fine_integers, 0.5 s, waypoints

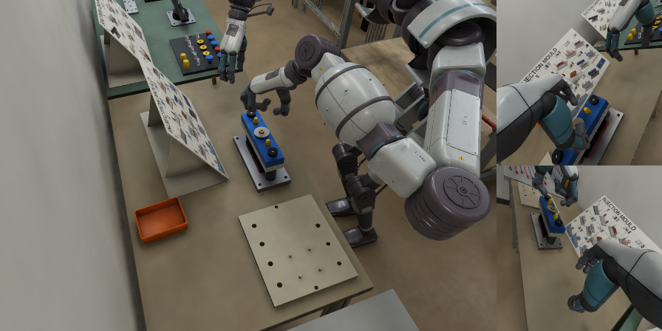R 612 -124 140, 1 0 -100, 58 81 1, 67, tips 21 14 153, 33 102 155, 9 102 154. L 564 157 179, 4 2 -100, -94 35 -3, 28, tips 24 -25 135, 24 -92 136, 9 -54 92. Base. Camera 756 941 885, -12 -64 -76, -98 18 0
61203,-12380,14011,9537,29854,86,6730,2118,1409,15313,3348,10153,15487,879,10206,15421,56388,15665,17892,-17731,25419,-65,2801,2405,-2470,13503,2447,-9208,13644,870,-5413,9239,0,0,0

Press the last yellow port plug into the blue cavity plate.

61125,-12311,14067,9533,29840,67,6742,2131,1372,15323,3328,10099,15486,885,10225,15424,53561,18226,19738,-17751,25438,-30,3675,2085,-1837,14304,2253,-9819,14421,871,-5427,9232,6,-2,2
